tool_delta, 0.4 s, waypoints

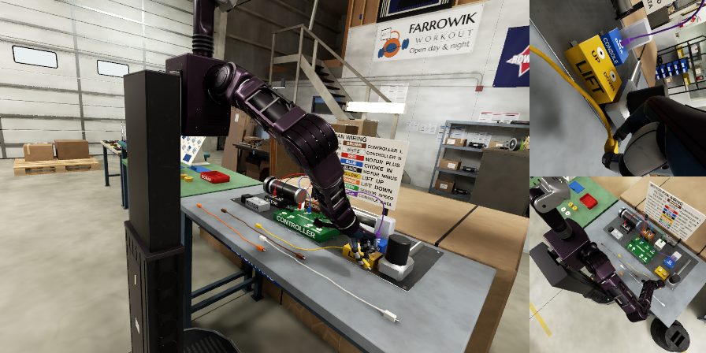R 323 392 659, 26 91 -34, 80 0 60, 3, tips 12 28 104, 13 49 105, 6 38 53, -8 36 47, -18 35 43. Base. Camera 463, 2 24 97, 100 -8 0

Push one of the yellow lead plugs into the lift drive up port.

R520516461504534511497t501509498i501491498m500500500r500500500l500500500 B500500500
